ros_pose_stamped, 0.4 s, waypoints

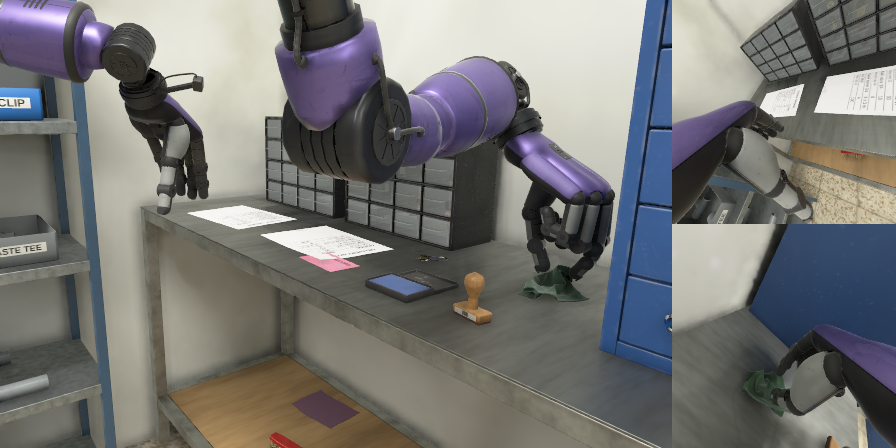R 589 -808 938, 3 3 -100, -57 -82 -4, 14, tips 26 53 217, 36 110 220, 3 76 130, -17 71 116, -37 68 104. L 764 -25 1007, 0 0 -100, -100 0 0, 168, tips 26 19 216, 37 -182 218, 7 -183 219, -22 -184 213, -49 -181 180. Camera -349 -502 1207, 97 11 -22, 11 -99 1
right_pose: {position: {x: 0.5893, y: -0.8084, z: 0.9378}, orientation: {x: -0.954, y: 0.300, z: -0.009, w: 0.020}}
right_gripper: {position: 0.0142}
right_thumb: {thumb_x: 0.0265, thumb_y: 0.0527, thumb_z: 0.2172}
right_index: {index_x: 0.0365, index_y: 0.1099, index_z: 0.2198}
right_middle: {middle_x: 0.0030, middle_y: 0.0763, middle_z: 0.1303}
right_ring: {ring_x: -0.0171, ring_y: 0.0706, ring_z: 0.1158}
right_little: {little_x: -0.0375, little_y: 0.0681, little_z: 0.1045}
left_pose: {position: {x: 0.7643, y: -0.0253, z: 1.0072}, orientation: {x: 0.707, y: -0.707, z: 0.000, w: 0.001}}
left_gripper: {position: 0.1680}
left_thumb: {thumb_x: 0.0264, thumb_y: 0.0186, thumb_z: 0.2162}
left_index: {index_x: 0.0368, index_y: -0.1825, index_z: 0.2183}
left_middle: {middle_x: 0.0070, middle_y: -0.1831, middle_z: 0.2192}
left_ring: {ring_x: -0.0219, ring_y: -0.1839, ring_z: 0.2128}
left_little: {little_x: -0.0490, little_y: -0.1808, little_z: 0.1800}

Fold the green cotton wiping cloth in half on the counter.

right_pose: {position: {x: 0.5843, y: -0.8070, z: 0.9110}, orientation: {x: -0.934, y: 0.356, z: -0.008, w: 0.020}}
right_gripper: {position: 0.0146}
right_thumb: {thumb_x: 0.0266, thumb_y: 0.0525, thumb_z: 0.2172}
right_index: {index_x: 0.0355, index_y: 0.1115, index_z: 0.2200}
right_middle: {middle_x: 0.0039, middle_y: 0.0763, middle_z: 0.1303}
right_ring: {ring_x: -0.0171, ring_y: 0.0706, ring_z: 0.1157}
right_little: {little_x: -0.0371, little_y: 0.0681, little_z: 0.1045}
left_pose: {position: {x: 0.7644, y: -0.0251, z: 1.0072}, orientation: {x: 0.707, y: -0.707, z: 0.000, w: 0.000}}
